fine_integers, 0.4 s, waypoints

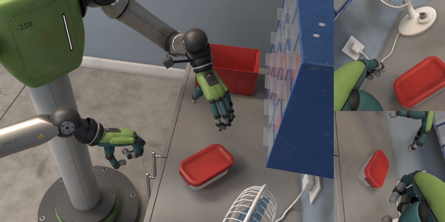R 519 -19 1009, 43 3 -90, 15 98 10, 12, tips 17 28 107, 18 66 108, 6 44 74, -10 40 66, -21 39 59. L 532 259 1010, 4 -5 -100, -98 18 -5, 96, tips 15 21 118, 21 -115 119, 4 -115 120, -13 -116 116, -28 -111 98. Camera 998 -317 1781, -52 46 -72, 67 75 0
51868,-1922,100855,2367,26908,902,1178,1729,2801,10676,1770,6599,10758,625,4360,7386,-1021,4008,6606,-2113,3898,5938,53168,25916,101047,-20117,24046,-1004,9600,1503,2110,11797,2122,-11484,11883,420,-11512,12021,-1303,-11559,11635,-2752,-11095,9757

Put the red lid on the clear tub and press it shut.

51867,-1924,100857,2367,26906,895,1198,1727,2808,10675,1769,6594,10751,625,4366,7402,-1030,4001,6606,-2131,3979,5852,53133,26048,101116,-20129,24053,-972,9600,1556,2128,11796,2128,-11480,11887,427,-11516,12015,-1294,-11519,11691,-2802,-11239,9654
